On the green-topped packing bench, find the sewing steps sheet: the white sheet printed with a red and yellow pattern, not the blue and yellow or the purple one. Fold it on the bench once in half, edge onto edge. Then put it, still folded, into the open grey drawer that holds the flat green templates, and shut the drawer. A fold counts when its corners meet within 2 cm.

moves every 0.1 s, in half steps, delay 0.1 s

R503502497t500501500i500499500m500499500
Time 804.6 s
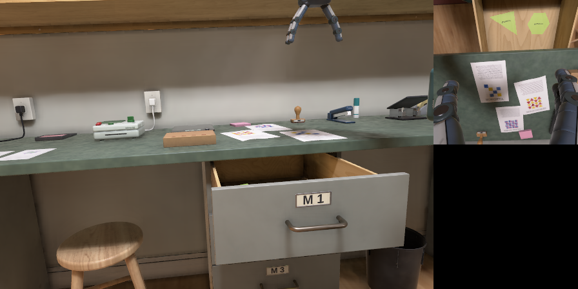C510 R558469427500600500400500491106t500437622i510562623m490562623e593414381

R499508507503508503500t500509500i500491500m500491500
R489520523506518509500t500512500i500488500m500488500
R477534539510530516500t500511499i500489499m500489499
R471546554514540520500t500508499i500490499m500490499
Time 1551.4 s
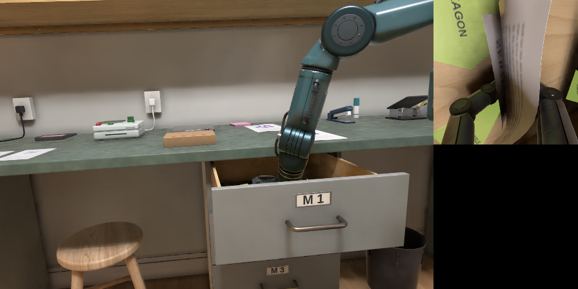C510 R536579422496589545493455589001t500493621i510509622m490508621e560477389

Ri500515502m500515502
Ri500511501m500512501
hold
hold
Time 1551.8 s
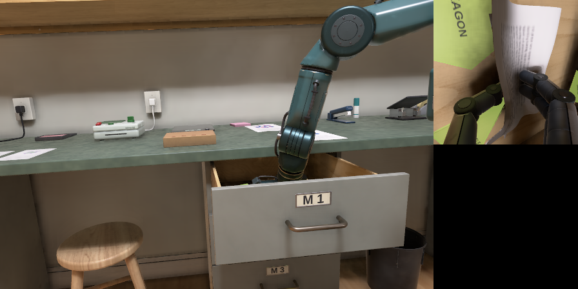C510 R536579422496589545493455589009t500500618i510524623m490523623e560477389

hold
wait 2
Ri500517500m500517500
Ri500522500m500522500
Ri500522499m500522499
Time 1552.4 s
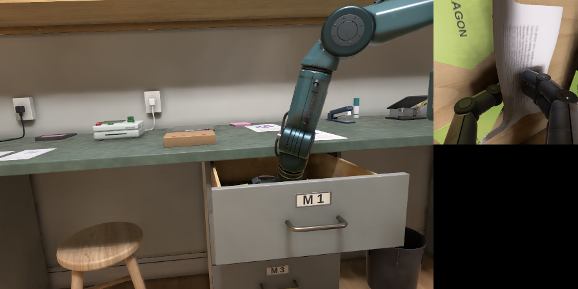C510 R536579422496589545493455589013t500500618i510527624m490527624e560477389

Ri500515499m500516499
Ri500511499m500511499
Ri500507500
hold
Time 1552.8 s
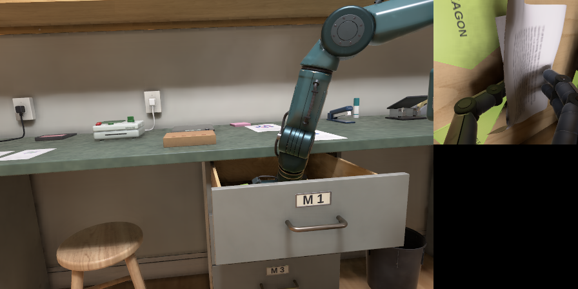C510 R536579422496589545493455589036t500500618i510550623m490551623e560477389

hold
Rm500501500
hold
hold
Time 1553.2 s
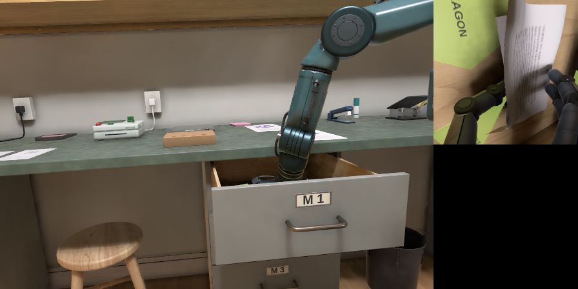C510 R536579422496589545493455589039t500501618i510554623m490554623e560477389

R503502492499500499500
R503502486496500499500
R503502480492500500500
R503504477489500500500
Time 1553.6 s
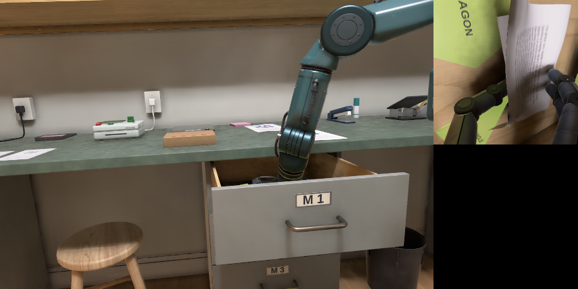C510 R536579421497590543492456590039t500501618i510554623m490554623e560477388

R504504476489500500500
R504502476487500499500
R504500473484500499500
R503500475484500499500
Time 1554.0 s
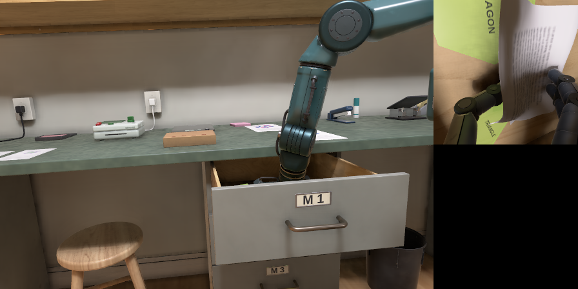C510 R537580416497594535492465593039t500501618i510554623m490554623e558474388

R504496476484500499500
R504492479484500499500
R503484483
R504478487496500501500
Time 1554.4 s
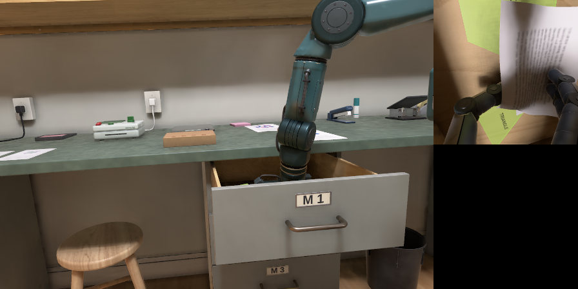C510 R537579410498597524492476597039t500501618i510554623m490554623e556470390

R506478492497500500500
R504478493
R501482493
R501488496
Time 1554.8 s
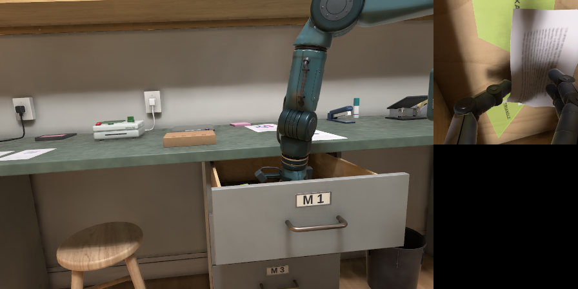C510 R537574408498598521492479597039t500501618i510554623m490554623e556465389

R503494497
hold
hold
hold
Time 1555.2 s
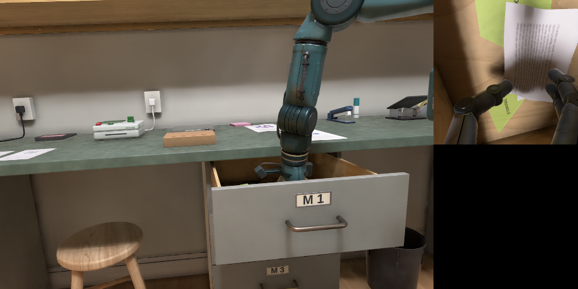C510 R537572408498598521492479597039t500501618i510554623m490554623e556463389

hold
hold
hold
hold
